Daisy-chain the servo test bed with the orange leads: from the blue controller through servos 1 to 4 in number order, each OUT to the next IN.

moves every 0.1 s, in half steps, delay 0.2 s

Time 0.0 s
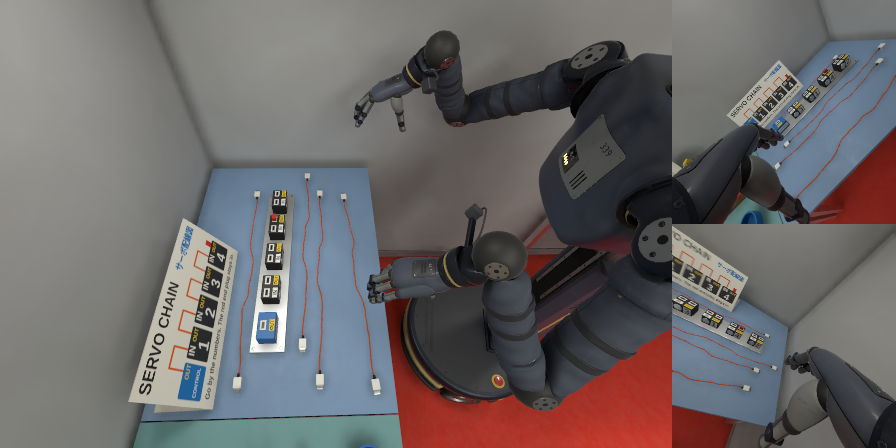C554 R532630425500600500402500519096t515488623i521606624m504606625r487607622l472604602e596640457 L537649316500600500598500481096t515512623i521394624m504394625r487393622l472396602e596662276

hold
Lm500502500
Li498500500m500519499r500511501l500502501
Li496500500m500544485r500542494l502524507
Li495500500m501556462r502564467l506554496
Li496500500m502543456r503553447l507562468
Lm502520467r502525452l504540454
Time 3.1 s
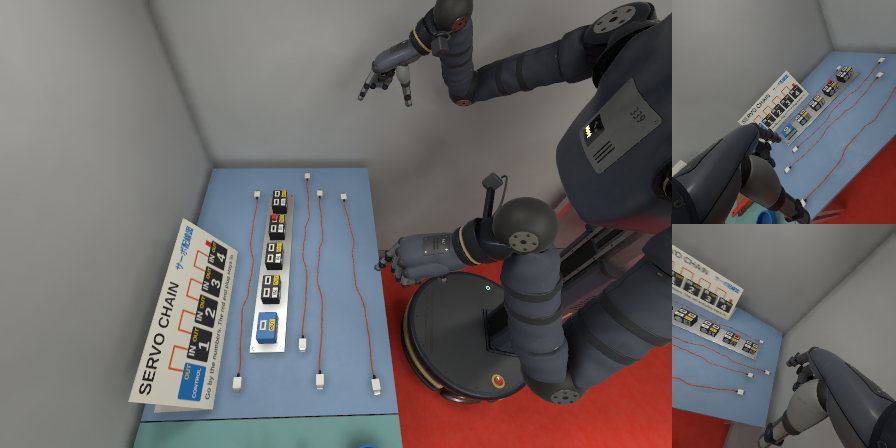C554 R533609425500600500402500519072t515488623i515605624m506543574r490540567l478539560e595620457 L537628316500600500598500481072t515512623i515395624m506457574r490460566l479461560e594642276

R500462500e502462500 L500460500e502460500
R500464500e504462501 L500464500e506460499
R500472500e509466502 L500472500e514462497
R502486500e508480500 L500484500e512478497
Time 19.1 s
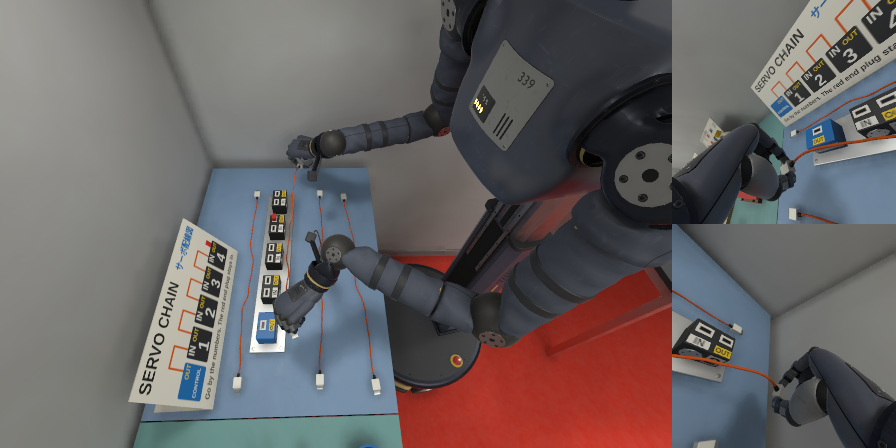C554 R475683443498593537409483538006t515532624i515562626m507545563r490542556l478542551e576635439 L478683310499595469589515544004t515466624i516440626m507455563r490457556l478458551e573637297

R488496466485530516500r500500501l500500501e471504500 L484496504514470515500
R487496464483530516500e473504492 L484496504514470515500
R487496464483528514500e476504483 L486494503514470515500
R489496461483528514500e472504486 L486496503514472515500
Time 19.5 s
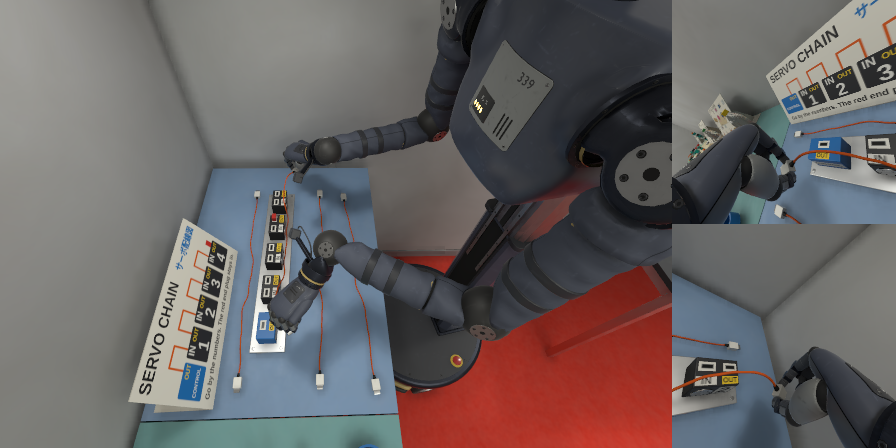C554 R471682433492597524425478562006t515532624i516562626m507545563r490542557l478542552e570637435 L474681311492598480572519567004t516467624i515440626m507455564r490458557l478458551e569637301

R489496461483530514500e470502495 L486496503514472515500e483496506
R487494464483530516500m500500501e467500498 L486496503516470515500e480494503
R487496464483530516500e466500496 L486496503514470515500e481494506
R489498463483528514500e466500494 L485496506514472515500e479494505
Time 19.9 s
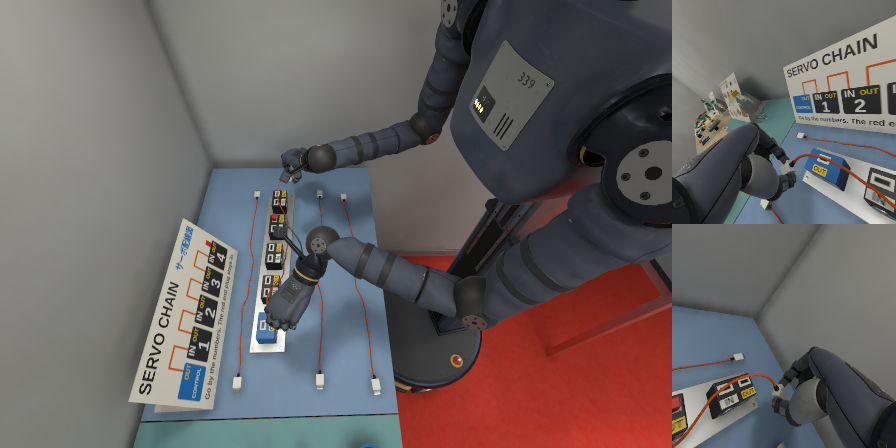C554 R469681425486598515441480578006t515532624i516562626m507545563r490542557l478542552e565638433 L471681312485598487555519581004t516467624i515440626m507455564r490458557l478458551e566636304

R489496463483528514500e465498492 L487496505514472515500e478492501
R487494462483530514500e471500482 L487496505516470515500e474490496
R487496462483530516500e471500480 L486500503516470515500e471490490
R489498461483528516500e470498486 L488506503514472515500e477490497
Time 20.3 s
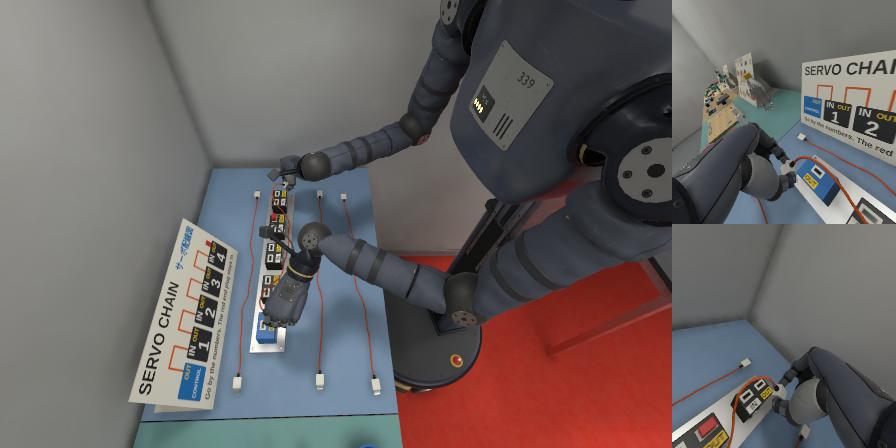C554 R465680416475597506466486593006t515532624i516562626m507545564r490542557l478542552e556637430 L467680313474596495530513594004t516467624i515440626m507455564r490458557l478458551e560634305

R489496463483528514500e473498482 L488512503514472515500e477490499
R489496463481530515500e481502463 L489520505516470515500e475488498
R490498467485526514500 L493522504513474511500e477490497
R492498475490518509500 L496518501510482508500e485492499
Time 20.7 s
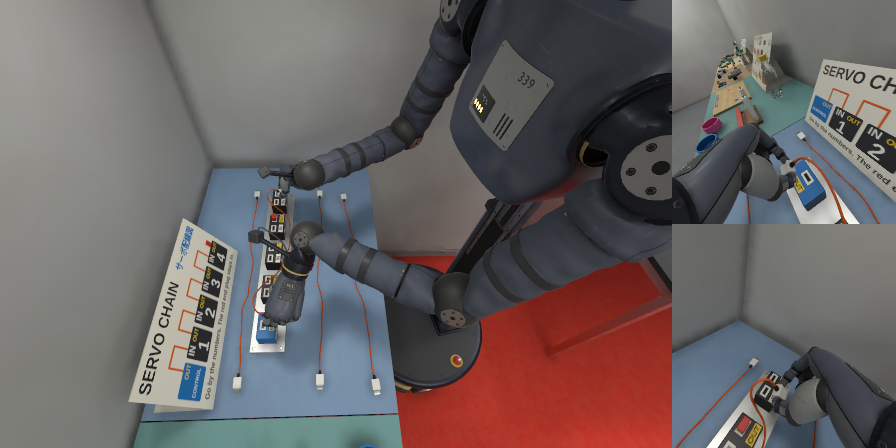C554 R462679407464593500489496599006t515532624i516562626m507545564r490542557l478542552e551637425 L464682314464593498507504600005t516467624i515440626m507455564r490458557l478458551e555632304

R497498486495510505500 L498510500505490505500l501501501e494496499
L499504502t500492498
hold
hold
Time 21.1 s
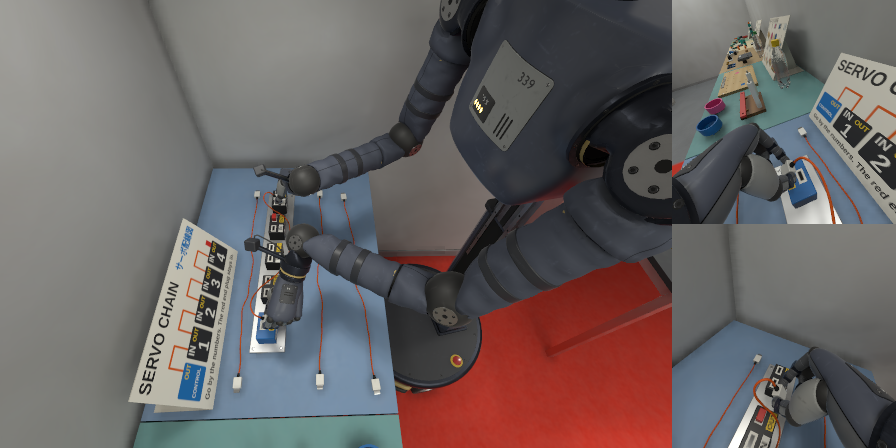C554 R461679404460592499498500600006t515532624i516562626m507545564r490542557l478542552e550638420 L463685314460592499498500600005t516467624i515440626m507455564r490458557l478459552e553631304

hold
R500498498
hold
R500500500498500500500
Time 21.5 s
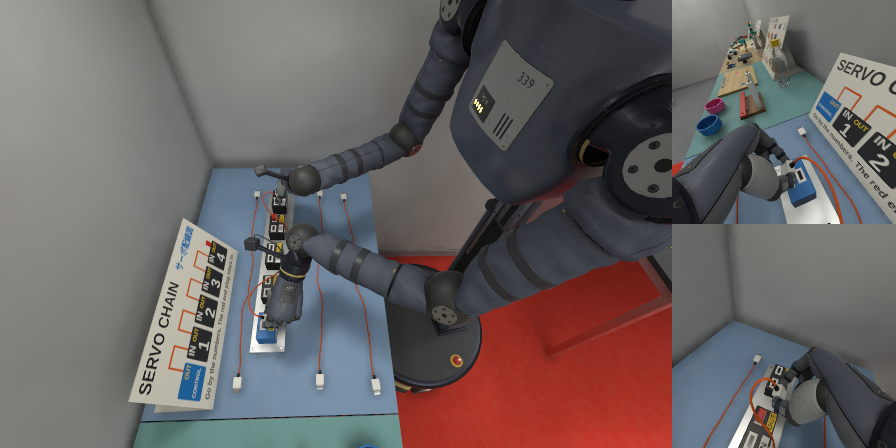C554 R461679404460592499498500600006t515532624i516562626m507545564r490542557l478542552e550638420 L463685315460592499498500600005t515467624i515440626m507455564r490458558l479459552e552631304

hold
hold
hold
hold
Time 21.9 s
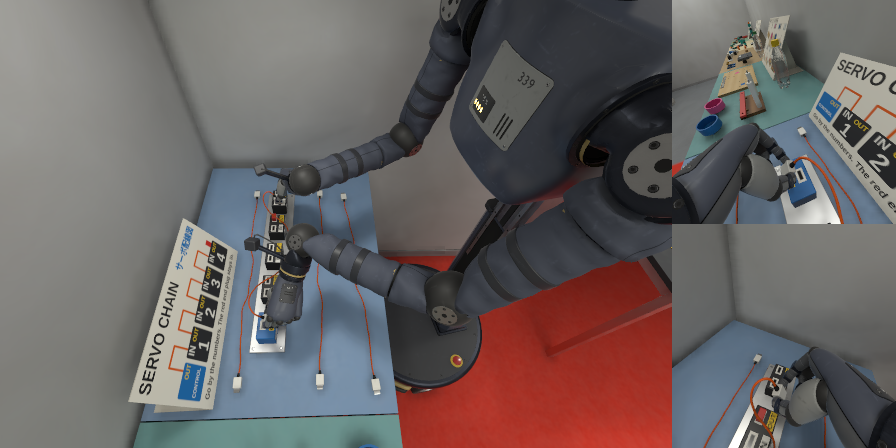C554 R461679404460592498498501600006t515532624i516562626m507545564r490542557l478542552e550638420 L463685315460592499498500600005t515467624i515439626m507455564r490458558l479459552e552631304

hold
hold
hold
hold
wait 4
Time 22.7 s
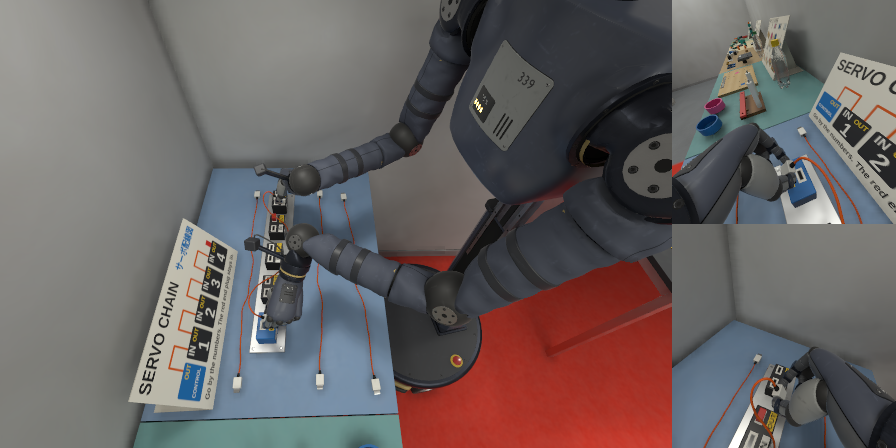C554 R461679404460592498498501600006t515532624i516562626m507545564r490542557l478542552e550638420 L463685315460592499498500600006t515468625i515439626m507455564r490458558l479459552e552631304

hold
hold
hold
hold
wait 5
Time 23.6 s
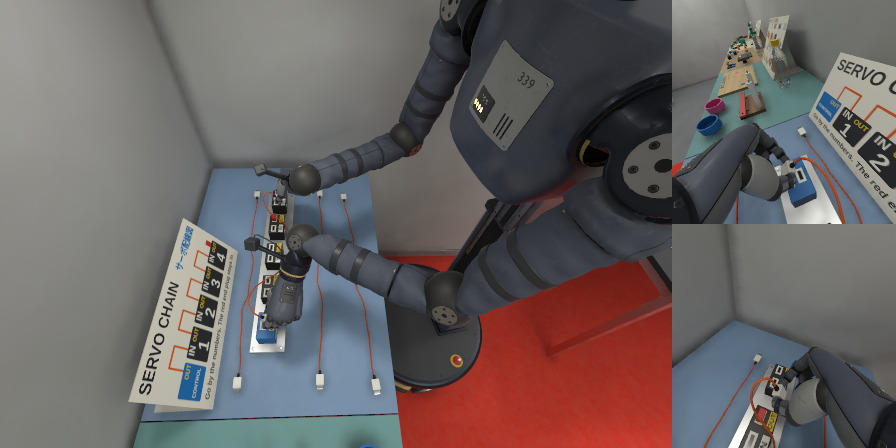C554 R461679404460592498498501600006t515532624i516562626m507545564r490542557l478542552e550638420 L463685315460592499498500600006t515468625i515438626m507455564r490458558l479459552e552631304

hold
hold
hold
hold
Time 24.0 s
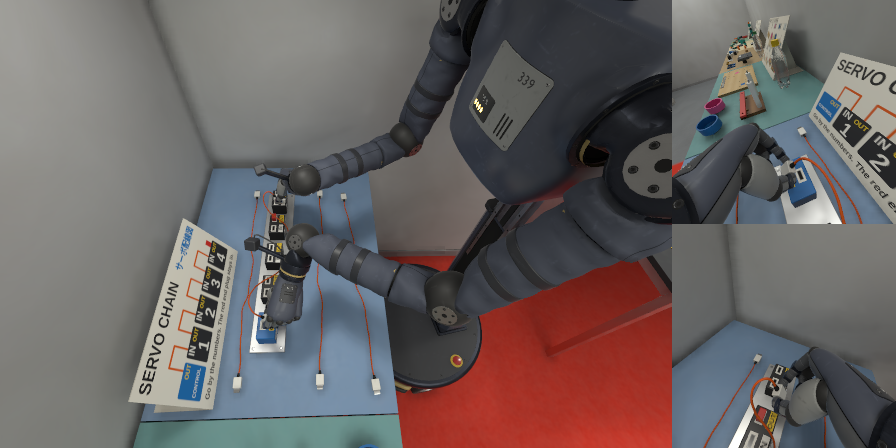C554 R461679404460592498498501600006t515532624i516562626m507545564r490542557l478542552e550638420 L463685315460592499498500600006t515468625i515438626m507455564r490458558l479459552e552631304

hold
hold
hold
hold
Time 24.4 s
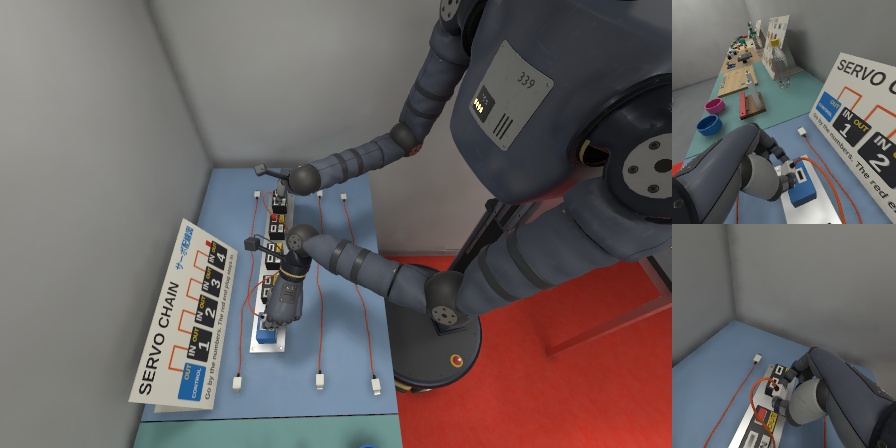C554 R461679404460592498498501600006t515532624i516562626m507545564r490542557l478542552e550638420 L463685315460592499498500600006t515468625i515438626m507455564r490458558l479459552e552631304

hold
hold
hold
hold
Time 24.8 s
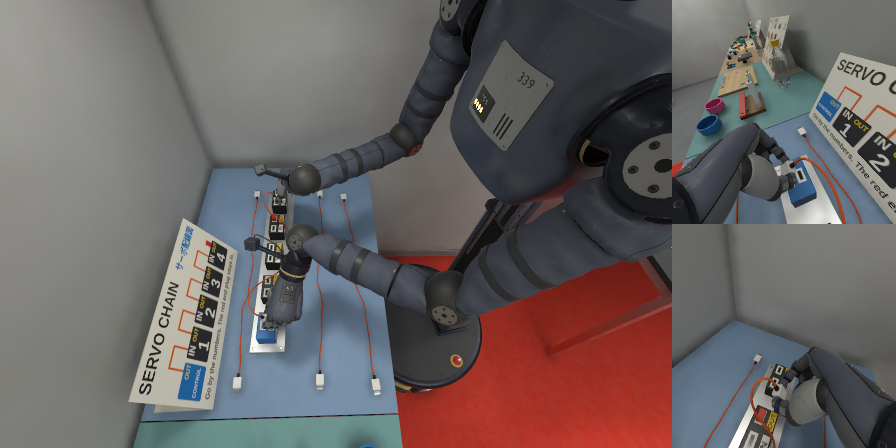C554 R461679404460592498498501600006t515532624i516562626m507545564r490542557l478542552e550638420 L463685315460592499498500600006t515468625i515438626m507455564r490458558l479459552e552631304

hold
hold
hold
hold
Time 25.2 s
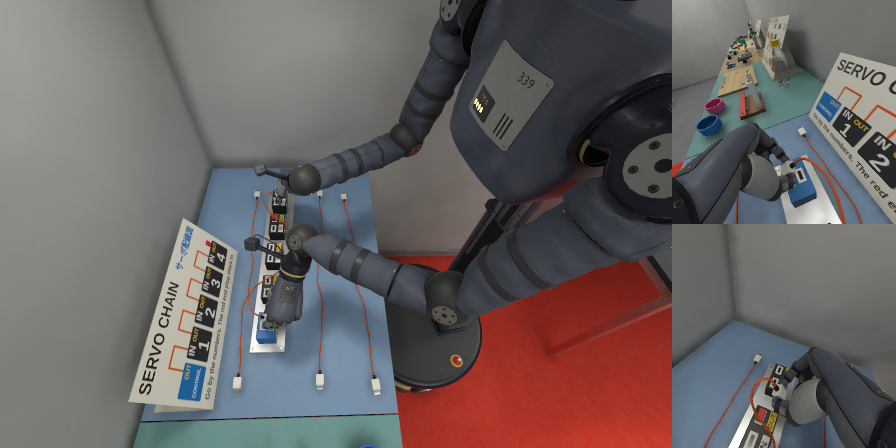C554 R461679404460592498498501600006t515532624i516562626m507545564r490542557l478542552e550638420 L463685315460592499498500600006t515468625i515438626m507455564r490458558l479459552e552631304

hold
hold
hold
hold
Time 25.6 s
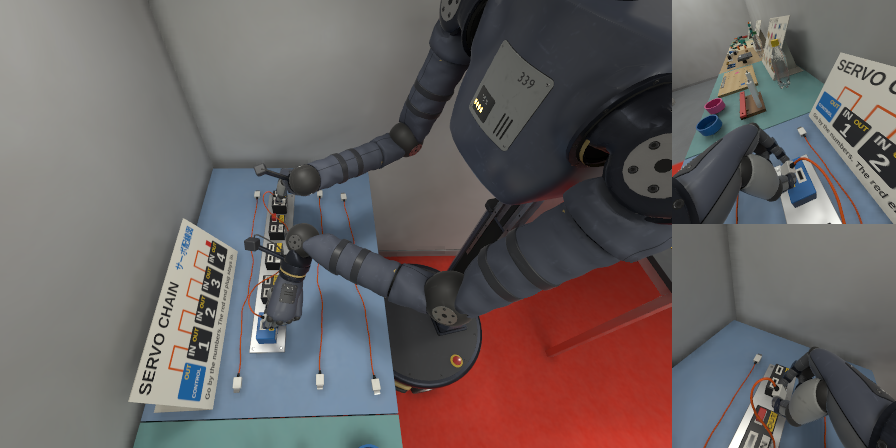C554 R461679404460592498498501600006t515532624i516562626m507545564r490542557l478542552e550638420 L463685315460592499498500600006t515468625i515438626m507455564r490458558l479459552e552631304

L485512499504494501500e480490501
L471522499509488502500e460478505
L463524498509488502500i502511497e453472509
L465520498506492501500t501489497i502513496r500500499l500499499e455470508
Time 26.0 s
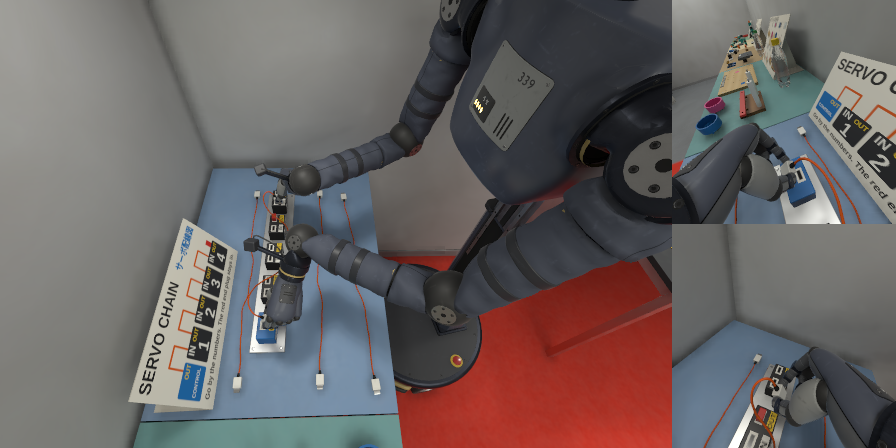C554 R461678404460592498498501600006t515532624i516562626m507545564r490542557l478542552e550638420 L461687314459591500495498600006t515468625i515438626m507455564r490458558l479459552e548628305

L479510499t501488496i502514495e471480507
L494502499t502486496i503516495m500500499r500499499e490494502
Lt501487496i502514495r500499499
Lt501491498i501509498
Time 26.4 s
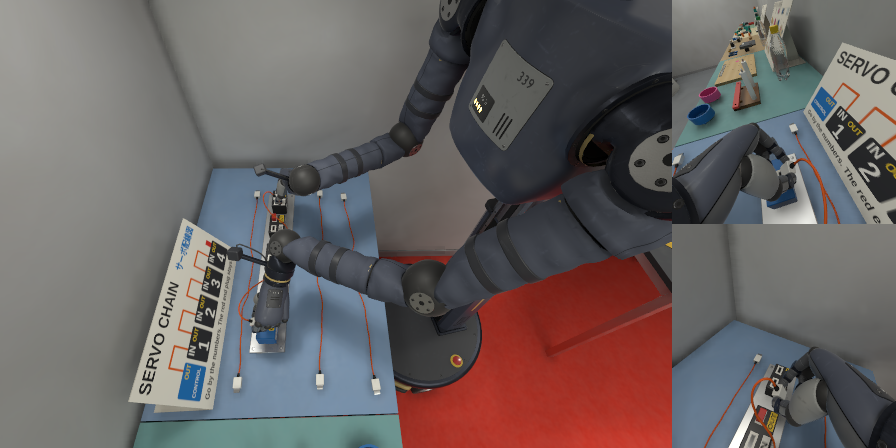C554 R461679404460592498498501600006t515532624i516562626m507545564r490542557l478542552e550638420 L455691314459591501490494599006t515468625i515439626m507455564r490458557l478458551e542624306

L500500500500498500500
L500500500m500500501
L500500500t501488497i502513496r500501501l500501501
L502504500t501485495i503517494
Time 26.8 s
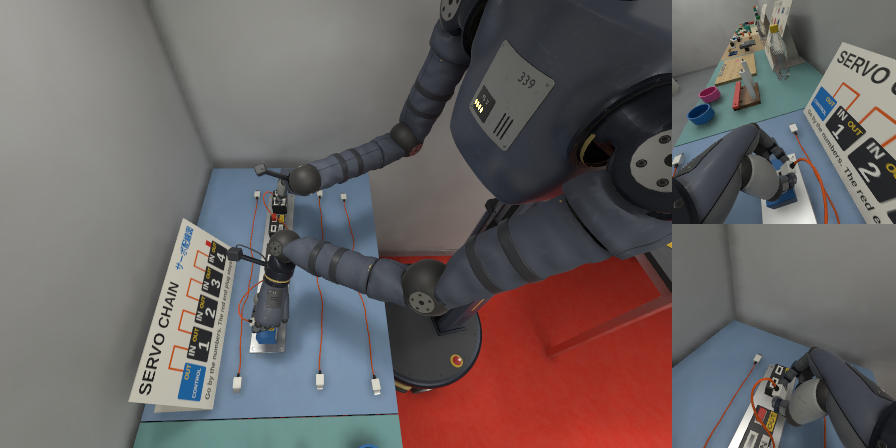C554 R461679404460592498498501600006t515532624i516562626m507545564r490542557l478542552e550638420 L455691314459591501489494599006t516468625i515438627m507455563r490457556l478458551e541624306

L502508501i503518494r499500500l501500500e495496495
L500510502t501485495i503517494m500500499l500499499e492494494
L502508500e496496493
L508502500e503502487
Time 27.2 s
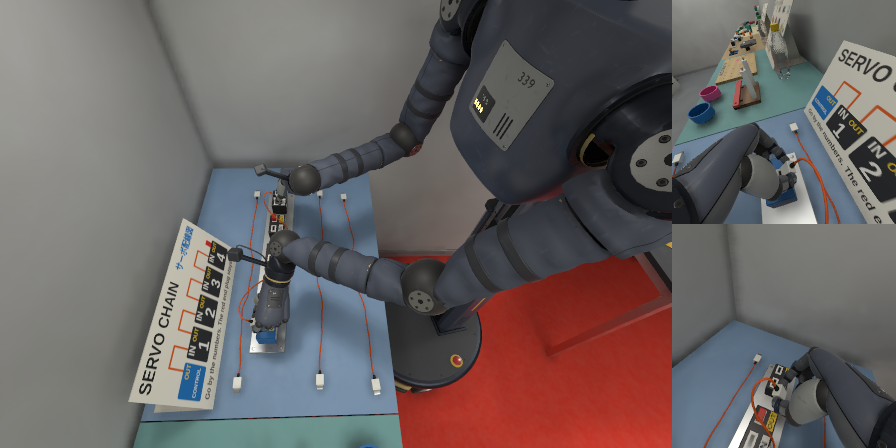C554 R461679404460592498498501600006t515532624i516562626m507545564r490542557l478542552e550638420 L455691315459591501489494599006t516468625i515439626m507455564r490458557l478459552e541624306

Rt500507498i501492498 L514500499t501483495i503517494r500500499e508504482
L518500500t500480493i503520492e509504484
L518502500t501476491i504523490e511504485
L519504502t500474490i504526489e512506489
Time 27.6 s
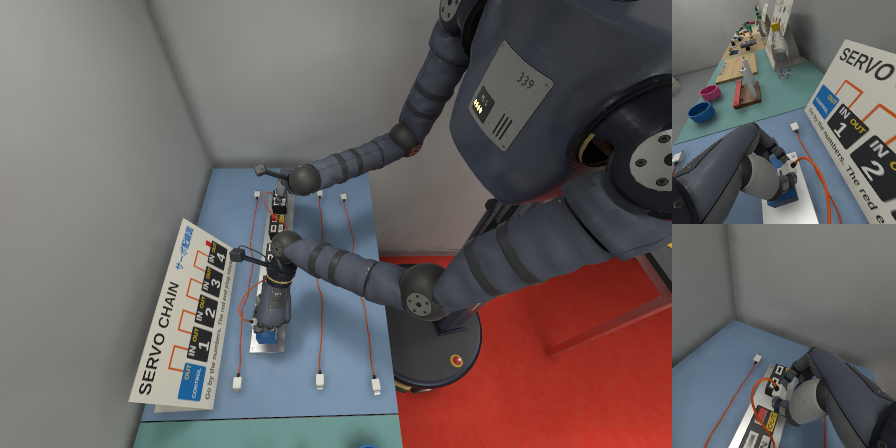C554 R461679404460592498498501600006t515532624i516562626m507545564r490542557l478542552e550638420 L456692314458591501489494599006t517468625i516439626m507455563r489457556l478458551e541624303

L519506502t500471488i503529487
Lt503468486i498531484
Lt507469486
Lt508469486
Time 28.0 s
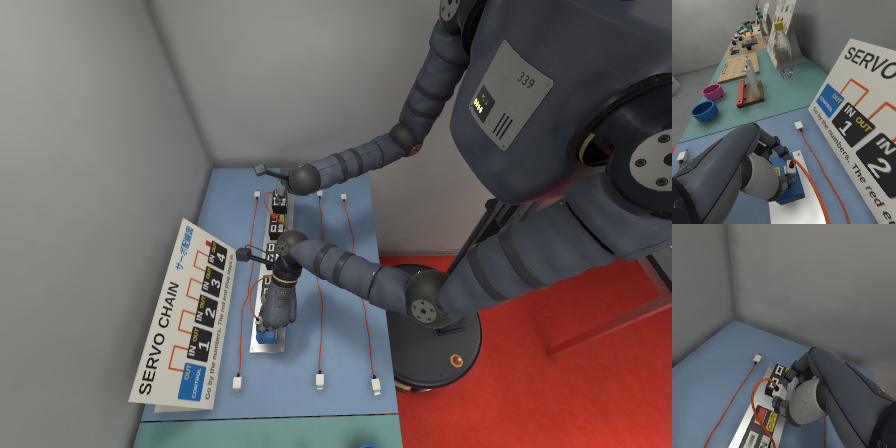C554 R461679404460592498498501600006t515532624i515562626m507545564r490542557l478542552e550638420 L459692315458591501489494599004t513467624i518440626m507455563r490457556l478458551e543625301

Li504531485
hold
hold
hold
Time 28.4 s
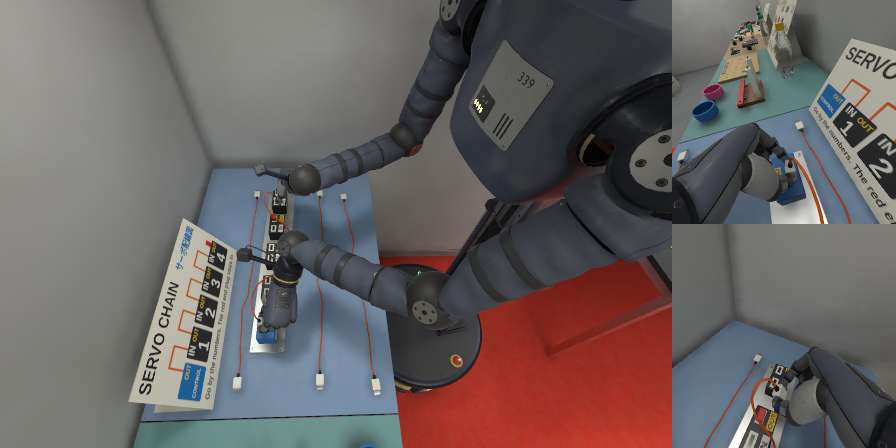C554 R461679404460592498498501600006t515532624i515562626m507545564r490542557l478542552e550638420 L459692314458591501489494599004t516467624i517440626m507455563r490457556l478458551e543625301

hold
L507504503
hold
L507504503
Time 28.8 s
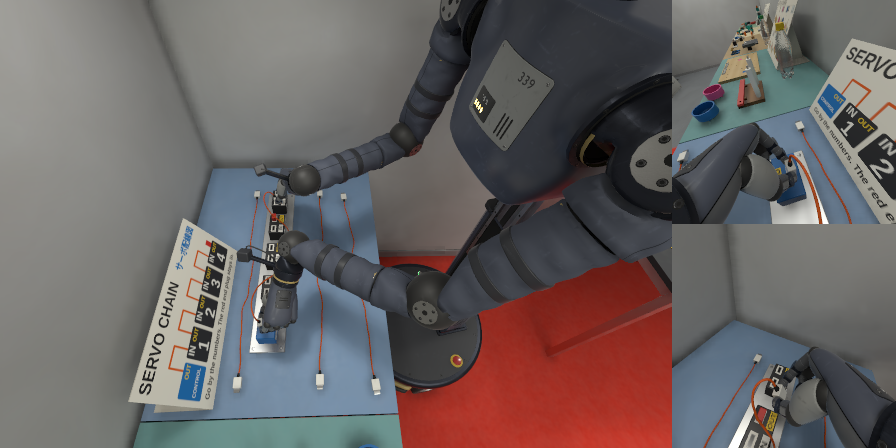C554 R461679404460592498498501600006t515532624i515562626m507545564r490542557l478542552e550638420 L459692314458591500489494599004t517467624i516440626m507455563r490457556l478458551e543625301

hold
hold
L504504501
hold
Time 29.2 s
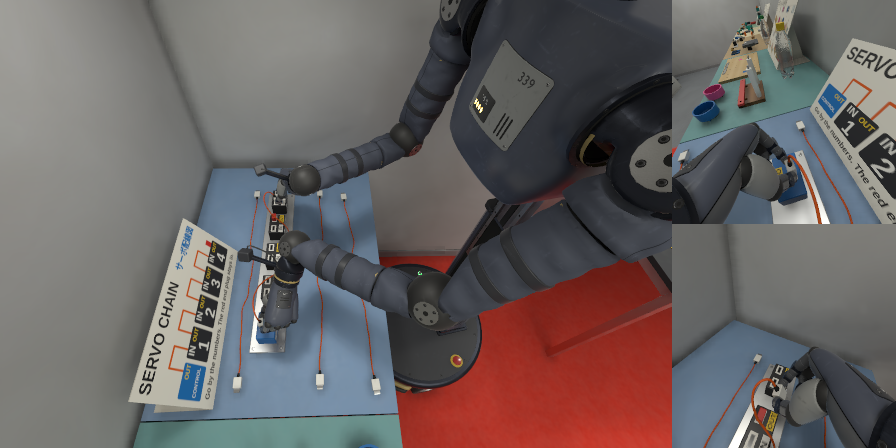C554 R461679404460592498498501600006t515532624i515562626m507545564r490542557l478542552e550638420 L460692314458591500489495599004t517467624i516440626m507455563r490457556l478458551e543625301

L504506501
L504508501t502469487
L505512503
L505516503
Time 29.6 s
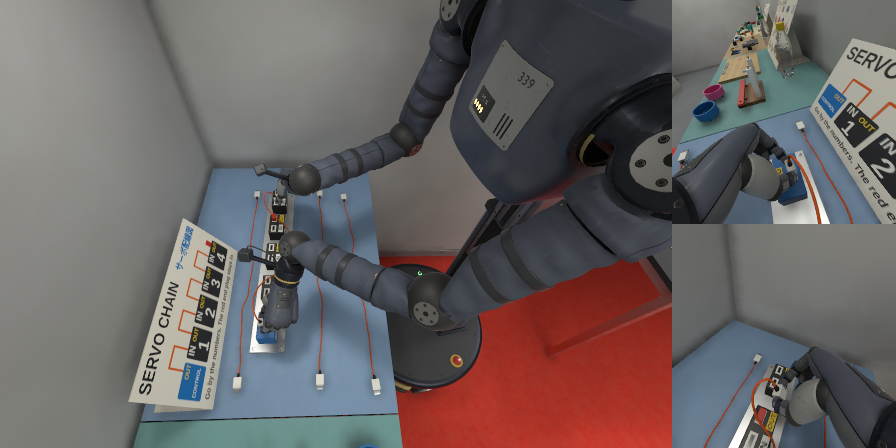C554 R461679404460592498498501600006t515532624i515562626m507545564r490542557l478542552e550638420 L460692314458591501489494599004t518467624i516440626m507455563r490457556l478458551e543625300

L504520501
L504524501
L504528501
L506530501
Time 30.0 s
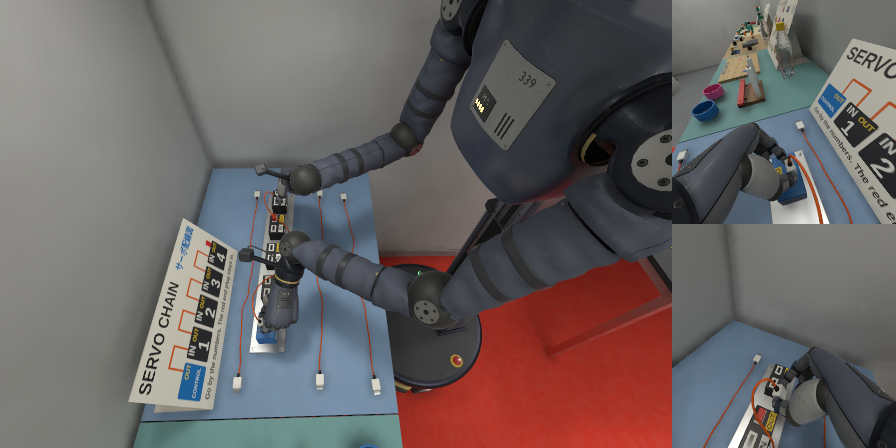C554 R461678404460591498498501600006t515532624i515562626m507545564r490542557l478542552e550638420 L460692314457590500489495599004t517467624i516440626m507455563r490457556l478458551e543625301

L506526501
L506520501
L500502500
hold
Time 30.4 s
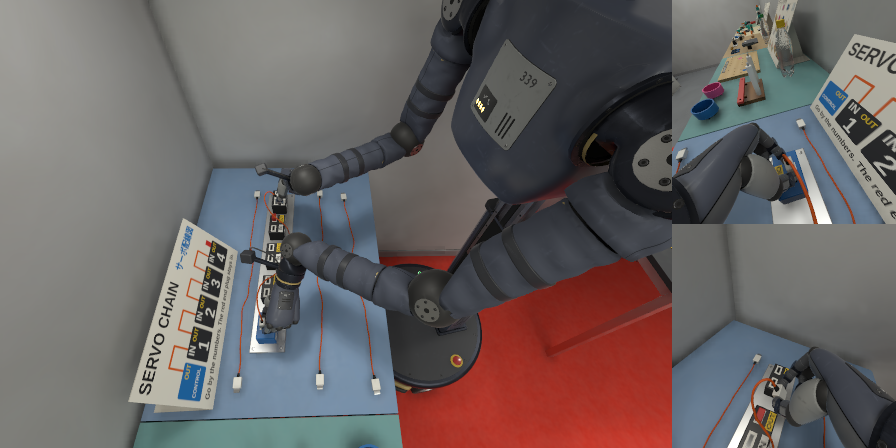C554 R461678404460591498498501600006t515532624i515562626m507545564r490542557l478542552e550638420 L460694314458591500489495599004t516467624i516440626m507455563r490457556l478458551e544625301

hold
hold
L500510500
L500514500
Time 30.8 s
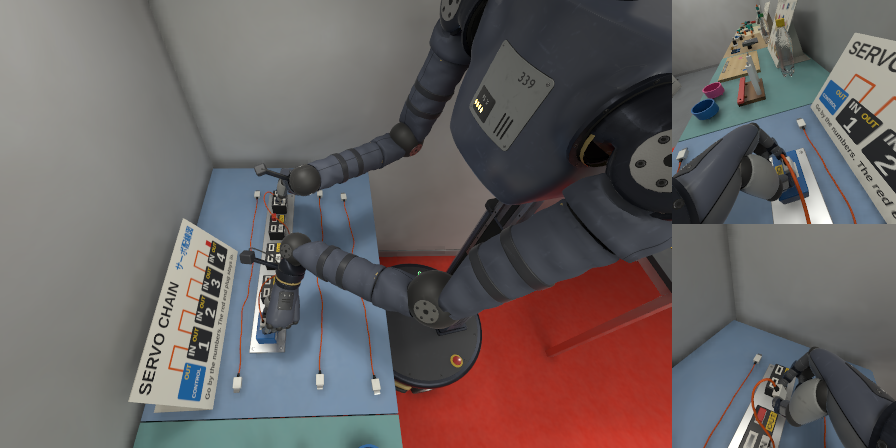C554 R461678404460592498498501600006t515532624i515562626m507545564r490542557l478542552e550638420 L460694314458591501489494599005t516467624i516440626m507455563r490457556l478458551e544625301

L500516502
L500520500
L498524500e493496504
L498524500e490494502
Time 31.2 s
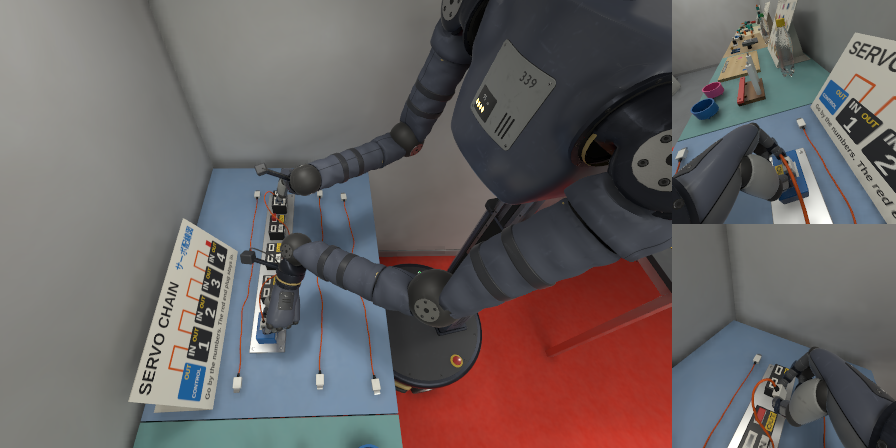C554 R462678404460591498498501600006t515532624i515562626m507545564r490542557l478542552e550638420 L460694314458591500489495599004t516467624i516440626m507455563r490457556l478458551e543625302

L498520500
L498514500
L500512500
L500512500
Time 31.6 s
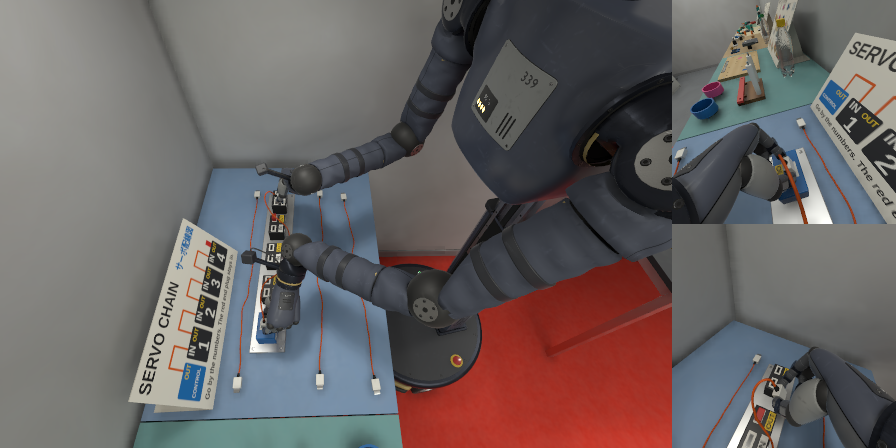C554 R462678404459591498498501600006t515532624i515562626m507545564r490542557l478542552e550638420 L460694314458591500489495599004t516467624i516440626m507455563r490457556l478458551e542624301

hold
hold
L498508500
L498506500
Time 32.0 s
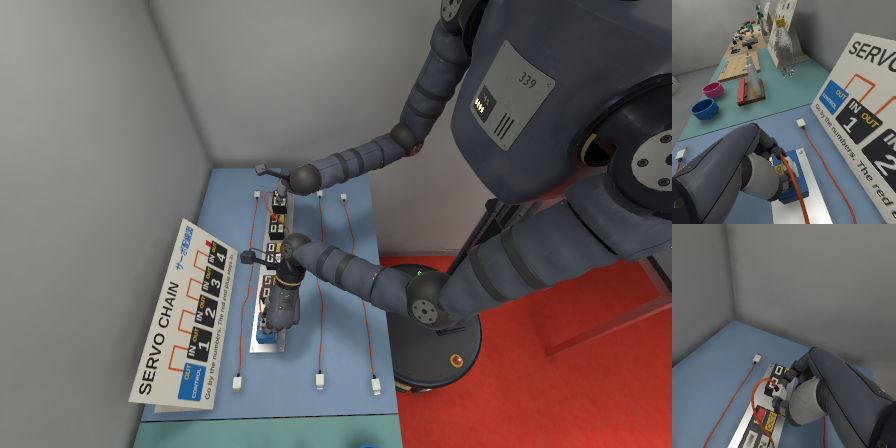C554 R461678404460591498498501600006t515532624i515562626m507545564r490542557l478542552e550638420 L460694314458591500489495599004t516467624i516440626m507455563r490457556l478458551e543625301

L500506502
L500506502
Rt502507499
hold
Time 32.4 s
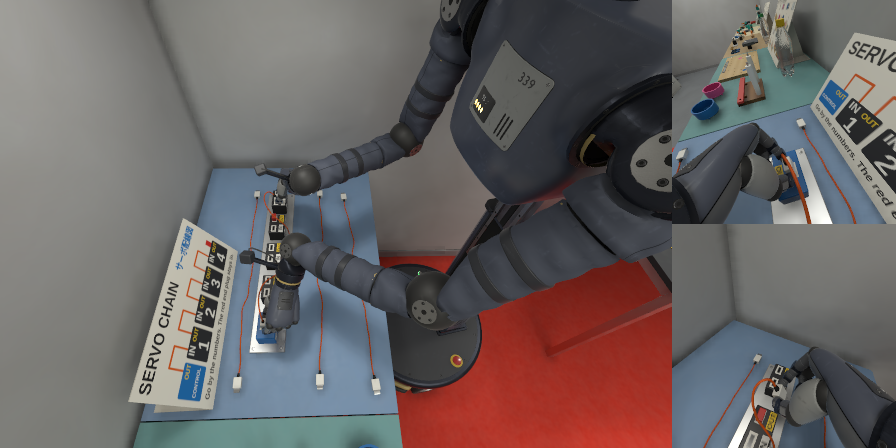C554 R461678404460592498498501600006t515532624i515562626m507545564r490542557l478542552e550638420 L460694314458591501489495599005t516467624i516440626m507455563r490457556l478458551e543625301

hold
L499506502497502497500
L497506503494504493500
L497506503494504491500
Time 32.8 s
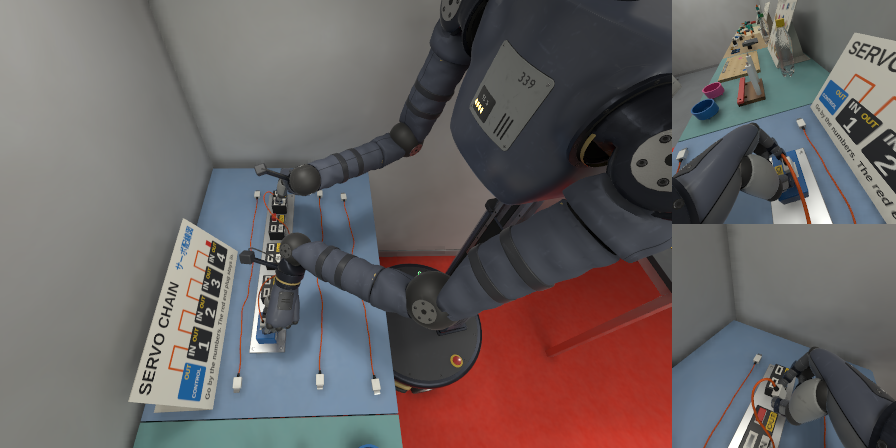C554 R461678404460591498498501600007t516532625i515562626m507545564r490542557l478542552e550638420 L460694314459591500489495599005t516467624i516440626m507455563r490457556l478458551e543625301

L497506503494504493500e484488510
L497506503495502495500
hold
hold
